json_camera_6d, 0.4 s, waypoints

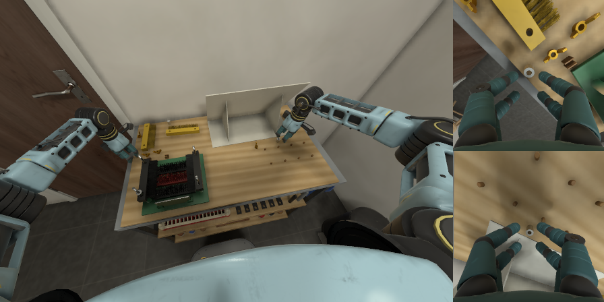R 272 -73 706, -3 46 89, -75 58 -32, 25, tips 18 -20 131, 19 20 131, -19 20 131, -19 -20 131. L -434 20 673, 0 58 81, 88 39 -28, 30, tips 19 23 131, 19 -23 131, -19 -23 131, -19 23 131. Base. Head -11 54. Camera 609, 0 -58 -81
{"right": {"position": [0.272, -0.073, 0.706], "rotation": [0.662, 0.673, -0.329, -0.749, 0.578, -0.325], "gripper": 0.025, "thumb": [0.018, -0.020, 0.131], "index": [0.019, 0.020, 0.131], "middle": [-0.019, 0.020, 0.131], "ring": [-0.019, -0.020, 0.131]}, "left": {"position": [-0.434, 0.020, 0.673], "rotation": [0.475, -0.716, 0.512, 0.880, 0.387, -0.276], "gripper": 0.030, "thumb": [0.019, 0.023, 0.131], "index": [0.019, -0.023, 0.131], "middle": [-0.019, -0.023, 0.131], "ring": [-0.019, 0.023, 0.131]}, "base": [0.000, 0.000, 0.000], "head": [-0.200, 0.949]}

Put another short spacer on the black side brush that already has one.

{"right": {"position": [0.273, -0.073, 0.706], "rotation": [0.662, 0.673, -0.330, -0.749, 0.578, -0.325], "gripper": 0.024, "thumb": [0.018, -0.021, 0.131], "index": [0.019, 0.020, 0.131], "middle": [-0.019, 0.020, 0.131], "ring": [-0.019, -0.020, 0.131]}, "left": {"position": [-0.434, 0.032, 0.688], "rotation": [0.483, -0.710, 0.512, 0.876, 0.393, -0.281], "gripper": 0.029, "thumb": [0.019, 0.024, 0.131], "index": [0.019, -0.023, 0.131], "middle": [-0.019, -0.023, 0.131], "ring": [-0.019, 0.024, 0.131]}, "base": [0.000, 0.000, 0.000], "head": [-0.199, 0.949]}
